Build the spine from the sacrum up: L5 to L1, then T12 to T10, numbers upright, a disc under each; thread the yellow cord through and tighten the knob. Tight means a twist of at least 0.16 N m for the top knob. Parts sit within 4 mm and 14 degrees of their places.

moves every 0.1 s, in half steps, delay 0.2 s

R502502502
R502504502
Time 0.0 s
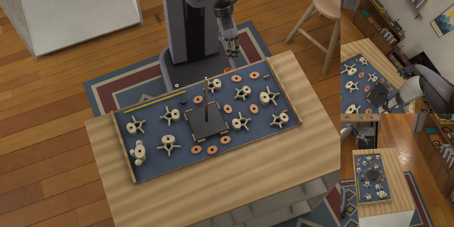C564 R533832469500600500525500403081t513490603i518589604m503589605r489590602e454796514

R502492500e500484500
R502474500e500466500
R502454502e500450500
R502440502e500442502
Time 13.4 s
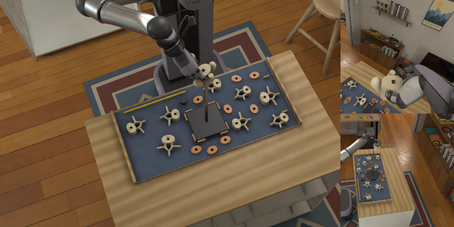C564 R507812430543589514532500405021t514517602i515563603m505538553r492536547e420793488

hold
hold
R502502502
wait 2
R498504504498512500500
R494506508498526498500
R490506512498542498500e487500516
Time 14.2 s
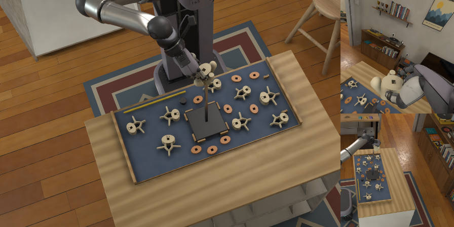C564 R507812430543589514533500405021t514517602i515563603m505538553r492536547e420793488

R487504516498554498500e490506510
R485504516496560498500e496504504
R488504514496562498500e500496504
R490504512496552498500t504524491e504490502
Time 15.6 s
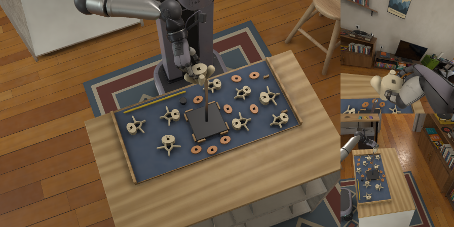C564 R503814433546588488480497402021t516517602i515563603m505538553r492536547e419793490

R514502510500496502500
R516502511
R516502511500496502500
R516502511
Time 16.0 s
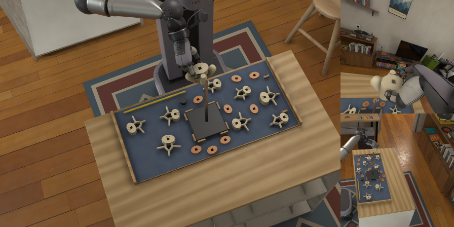C564 R505814433545589488481496402021t516517602i515563603m505538553r492536547e420792489

R514502510502498502500
R514502510502498502500
R514502510500496502500
R514504510500496502500
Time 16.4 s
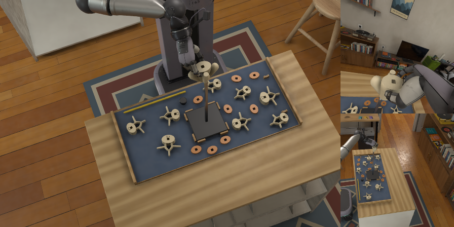C564 R507814435544589489483496402021t516517602i515563603m505538553r492536547e421791489

R512506508
R508510506
R504514504t501524492
R502518502
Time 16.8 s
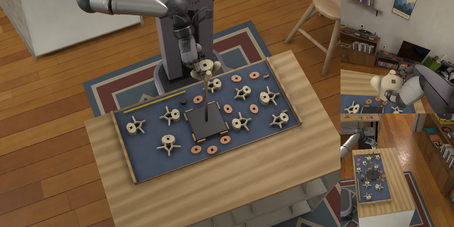C564 R508815436544589490485497401021t516517602i515563603m505538553r492536547e422790489

R502518502
R502514502
hold
hold
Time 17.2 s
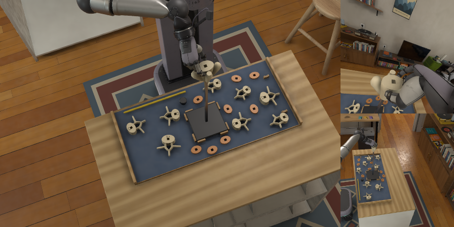C564 R509817437544590490485497401021t516517602i515563603m505538553r492536547e422790488

hold
R502504502
R504512502
R504522502
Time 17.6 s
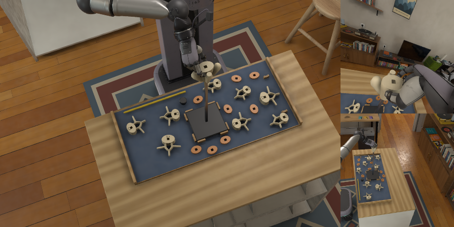C564 R509818437544589490485497401021t516517602i515563603m505538553r492536547e422791488

R504536500
R504548500
R504566500
R504584500
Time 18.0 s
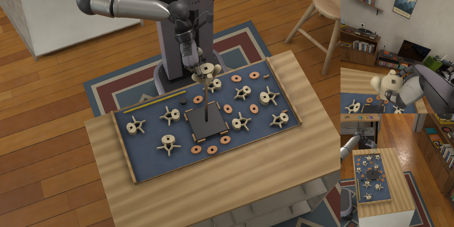C564 R509821437544589490485497401021t516517602i515563603m505538553r492536547e422791488

R504610500
R502630498
R500644498
R502650500e505546468
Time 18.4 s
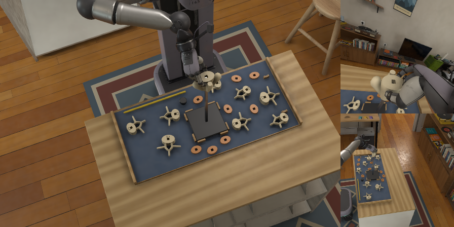C564 R509835436543590490485497401021t516517602i515563603m505538553r492536547e421794486

R506652502e515548460
R510652504
R510650502
R510650500
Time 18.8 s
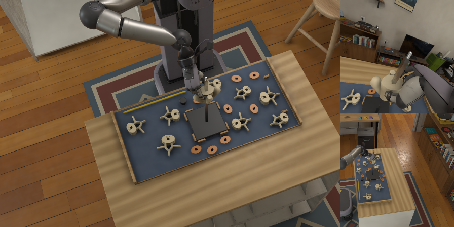C564 R509858436543590490484497401022t515516602i515562602m505538553r492536547e422801481

R508650498
R504646498
R502624500
R500598502e519554479
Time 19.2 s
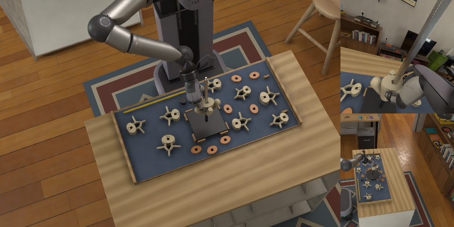C564 R510882436543590490484497401022t514516602i515562602m505538553r492536547e428809473

R498568504t502526491i501477492e510540488
R498548502
R498532502
R498522502
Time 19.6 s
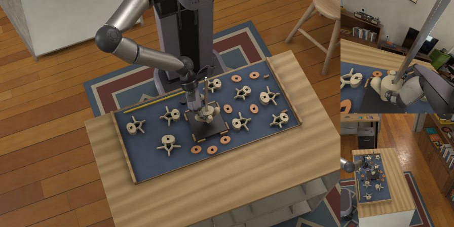C564 R510897436544589490485497401022t514516602i513562602m505538553r492536547e432818468

R498512502
hold
hold
hold
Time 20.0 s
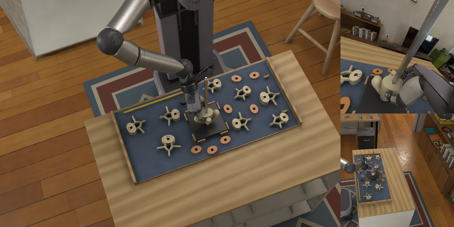C564 R509900436544589490485497401022t515516602i512562602m505538553r492536547e433820468

hold
hold
R498502502
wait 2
Rt500521494i503482495
Rt499507499i501494499
Rt500499500i500500501
Rt500498502i499501504
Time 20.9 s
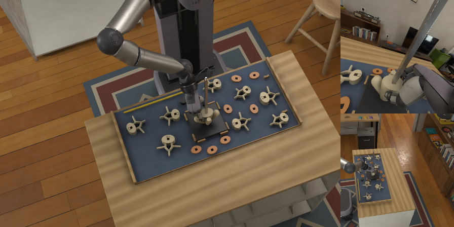C564 R509901436544589490485497401022t515516602i512562602m505538553r492536547e433820468

Rt500497503i499500505
Ri499502504
Rt499492502i500509501m500499503r500499502
Rt499488501i501514499m500499506r500499504
